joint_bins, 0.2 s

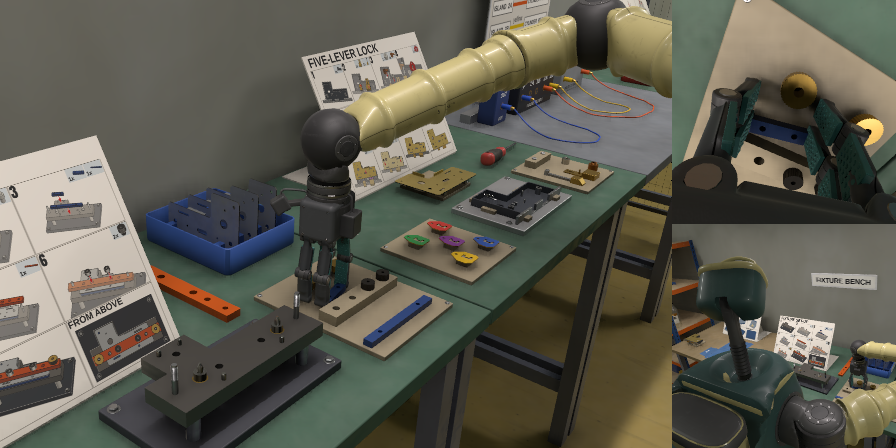R joints 93 40 72 105 89 74 -123, 722 -130 27, 0 1 -100, 13 -99 -1, 55. Torso joints 629. Camera 186 718 594, 47 -77 -42, -84 -54 5

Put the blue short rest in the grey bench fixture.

133 128 130 129 132 132 129 104 125
